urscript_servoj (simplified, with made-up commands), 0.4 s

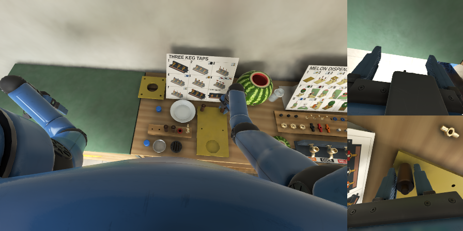R joints 7 27 44 0 -71 -131, 562 -271 48, 0 0 -100, -83 -56 0, 36. L joints 55 27 79 0 -106 -55, 375 637 238, 0 0 -100, 0 -100 0, 94. Torso joints 832. Base. Camera 89 6 954, 40 4 -91, 9 -100 0
right: servoj([0.1165, 0.4695, 0.7720, 0.0030, -1.2421, -2.2815])
right: rq_move(158)
left: servoj([0.9596, 0.4738, 1.3733, -0.0002, -1.8473, -0.9596])
left: rq_move(0)
set_torso([0.832])
set_base([0.000, 0.000, 0.0000])

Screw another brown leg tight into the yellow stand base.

right: servoj([0.1120, 0.4665, 0.7788, -0.0057, -1.2434, -2.9067])
right: rq_move(196)
set_base([0.000, 0.000, -0.0001])
